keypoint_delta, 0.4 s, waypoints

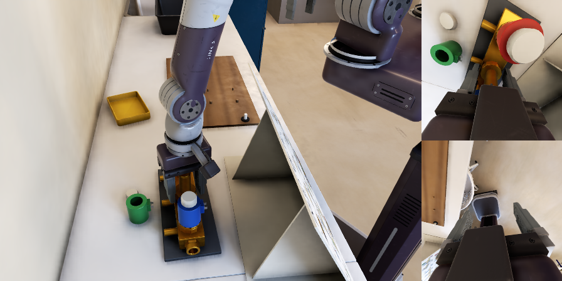R 311 355 1150, 0 100 0, 77 0 64, 94. L -43 514 473, 0 100 1, 92 0 40, 54. Base. Camera 571, 1 63 78, 100 -2 0

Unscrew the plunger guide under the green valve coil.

R500500500500500500500500500 L500501500503499456494499544 B500500500
